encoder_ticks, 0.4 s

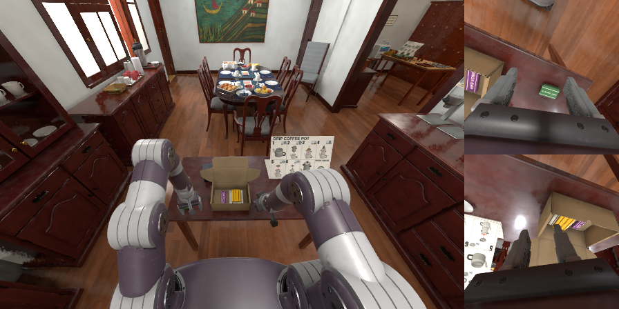R joints -7 -9 76 96 -5 -14 -17, 422 -142 180, 51 8 -86, -43 89 -18, 40. L joints 2 41 18 109 -2 12 14, 412 202 122, 0 1 -100, -25 97 1, 80. Torso joints 758. Base. Camera 24 -1 888, 72 -1 -69, -2 -100 0
1972,1940,2913,3137,1995,1893,1853,40,2070,2517,2250,3283,2026,2186,2210,80,758,0,0,2048

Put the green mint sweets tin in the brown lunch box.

2133,2180,2630,3181,1374,1771,2212,59,2157,2598,2226,3169,2065,2167,1985,80,758,0,0,2048
